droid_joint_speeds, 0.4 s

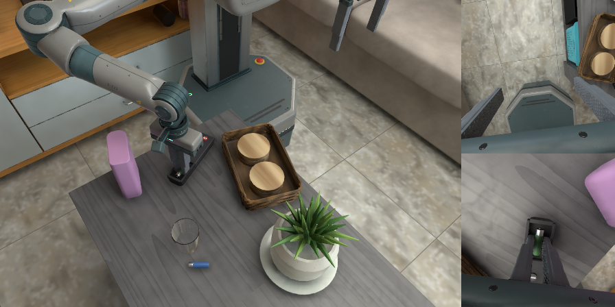R joints 33 86 -49 118 79 -77 -83, 412 -521 27, 0 0 -100, -91 -42 0, 15. L joints 94 6 -65 96 97 -115 92, 519 -51 333, 0 0 -100, 0 -100 0, 128. Torso joints 385. Camera 944 -759 836, -48 37 -79, 60 80 1

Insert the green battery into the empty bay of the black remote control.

[0.16, -0.06, 0.13, -0.09, 0.12, -0.29, 0.15, 0.88, 0.00, 0.00, 0.00, 0.00, 0.00, 0.00, 0.00, 0.00, 0.000]
